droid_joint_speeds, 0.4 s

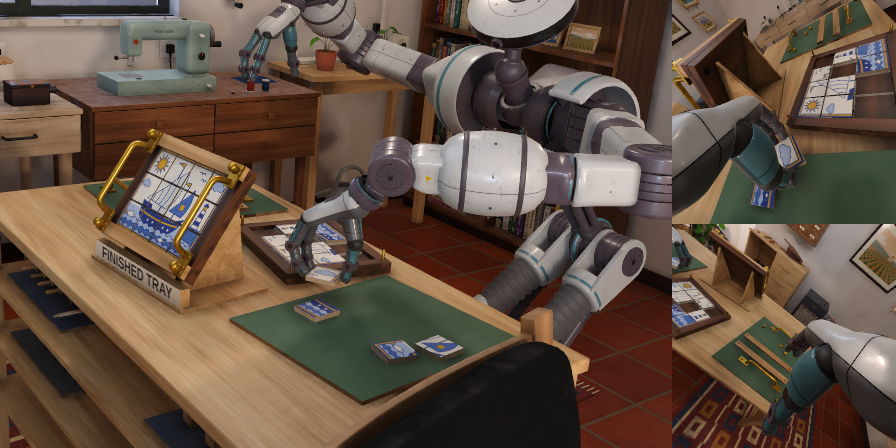R joints 13 91 57 123 95 -84 24, 560 -430 295, 0 0 -100, 98 21 0, 119, tips 21 -14 152, 30 130 154, 6 130 155. L joints 131 59 -96 98 104 -52 -20, 790 248 61, 1 0 -100, -57 82 0, 54, tips 21 -19 153, 30 -94 154, 6 -94 155. Torso joints 289. Base. Camera 1640 1587 693, -51 -79 -32, -85 52 8

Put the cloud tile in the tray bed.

[0.00, 0.00, 0.00, 0.00, 0.00, 0.00, 0.00, 0.00, 0.000, 0.000, 0.000, 0.000, 0.000, 0.000, 0.000, 0.000, 0.000, 0.12, 0.03, -0.13, 0.39, -0.77, 0.09, 1.31, 0.67, -0.004, -0.002, -0.001, 0.000, 0.000, 0.000, 0.000, 0.000, 0.000, -0.001, 0.000, 0.000, 0.000]
